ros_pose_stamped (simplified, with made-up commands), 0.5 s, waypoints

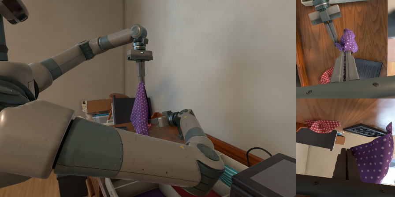R 649 179 126, -13 95 -30, -99 -14 0, 2. L 600 195 341, 0 -14 -99, -100 0 0, 3. Base. Camera 158 -584 423, 52 84 -18, 85 -52 2
right_pose: {position: {x: 0.6495, y: 0.1791, z: 0.1264}, orientation: {x: -0.608, y: 0.527, z: 0.447, w: 0.390}}
right_gripper: {position: 0.0019}
left_pose: {position: {x: 0.5996, y: 0.1952, z: 0.3407}, orientation: {x: 0.704, y: -0.707, z: 0.049, w: 0.049}}
left_gripper: {position: 0.0026}
base: {forward: 0.0000, left: 0.0000, turn_left: 0.000}

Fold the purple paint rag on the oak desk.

right_pose: {position: {x: 0.6392, y: 0.1503, z: 0.1375}, orientation: {x: -0.625, y: 0.555, z: 0.411, w: 0.363}}
right_gripper: {position: 0.0000}
left_pose: {position: {x: 0.5907, y: 0.2041, z: 0.3331}, orientation: {x: 0.703, y: -0.706, z: 0.061, w: 0.064}}
left_gripper: {position: 0.0000}
